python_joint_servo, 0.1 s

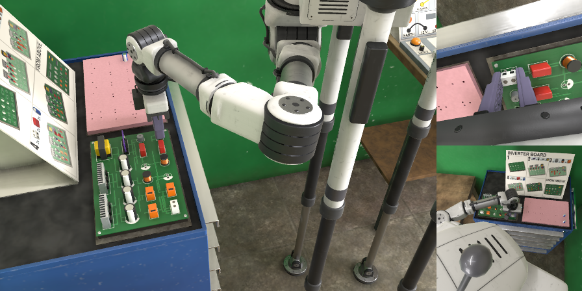R joints -93 99 83 138 -101 -88 -64, 535 123 1001, 0 0 -100, -32 95 0, 21. Torso joints 690. Base. Camera 308 914 1732, 8 -71 -70, -100 -10 -2
arm.servo_j([-1.617, 1.728, 1.451, 2.409, -1.763, -1.533, -1.125])
arm.gripper.move(0.021)
torso.move(0.690)
base.move(0.000, 0.000, 0.000)

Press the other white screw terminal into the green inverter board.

arm.servo_j([-1.616, 1.722, 1.465, 2.411, -1.748, -1.528, -1.127])
arm.gripper.move(0.000)
